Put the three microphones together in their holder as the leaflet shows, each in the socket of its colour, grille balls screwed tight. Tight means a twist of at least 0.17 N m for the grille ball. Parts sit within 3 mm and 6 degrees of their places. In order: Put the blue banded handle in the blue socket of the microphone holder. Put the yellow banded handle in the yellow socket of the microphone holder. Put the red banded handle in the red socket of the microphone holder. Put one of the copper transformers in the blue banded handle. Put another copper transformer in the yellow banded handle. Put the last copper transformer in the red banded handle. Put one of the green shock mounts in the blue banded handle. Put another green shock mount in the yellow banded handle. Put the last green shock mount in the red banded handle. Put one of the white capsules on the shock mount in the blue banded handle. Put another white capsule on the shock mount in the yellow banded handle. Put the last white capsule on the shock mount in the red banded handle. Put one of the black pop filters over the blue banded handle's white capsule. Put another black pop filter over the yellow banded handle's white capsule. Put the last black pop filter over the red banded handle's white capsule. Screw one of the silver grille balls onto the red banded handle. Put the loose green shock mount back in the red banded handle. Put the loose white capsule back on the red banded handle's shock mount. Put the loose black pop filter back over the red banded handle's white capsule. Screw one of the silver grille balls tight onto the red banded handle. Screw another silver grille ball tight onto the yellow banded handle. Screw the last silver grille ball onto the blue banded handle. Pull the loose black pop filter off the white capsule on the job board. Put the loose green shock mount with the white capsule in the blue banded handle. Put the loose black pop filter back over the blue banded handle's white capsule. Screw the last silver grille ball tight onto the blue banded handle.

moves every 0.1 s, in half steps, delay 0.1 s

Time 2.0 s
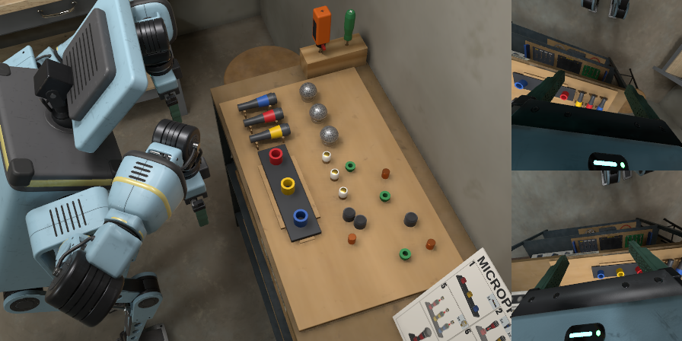C556 R446760410501600500462501592110e414709339 L428758478500600500462500592110e406737544

hold
R500494500 L500494500e505504495
R498480499e496482499 L498480499e506496493
R498464499501500498500e494466500 L498464499501500498500e500474494
R498452499e491456502 L498452499e493456496
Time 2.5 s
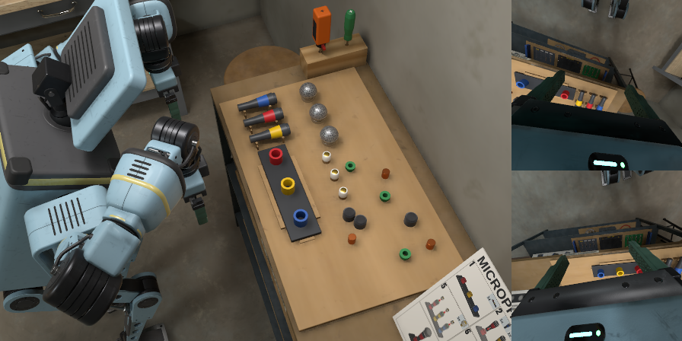C556 R446755410501600500462501593110e414705339 L428754477501600500462500592110e407734543

R500448500e491454504 L498448499e491452493
R500454500e493456502 L500454500e493458496
R500460500e496458501 L502460501e492460498
R502464501e498458501 L502464501e494462498
